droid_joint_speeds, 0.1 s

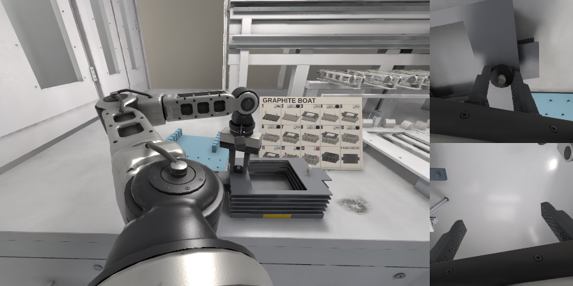R joints 95 18 68 110 78 107 49, 160 -554 1023, 0 0 -100, 0 100 0, 110. L joints 81 115 -77 119 96 -93 58, 232 498 940, 0 0 -100, -80 60 0, 30. Torso joints 357. Base. Head 77 28. Camera 61 89 1259, 20 86 -47, 97 -23 0

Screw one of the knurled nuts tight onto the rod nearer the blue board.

[0.00, 0.00, 0.00, 0.00, 0.00, 0.00, 0.01, 0.00, -0.07, 0.00, 0.05, 0.01, 0.01, 0.04, -2.20, 1.00, -0.001, 0.000, 0.000, 0.00, 0.00, 0.00]
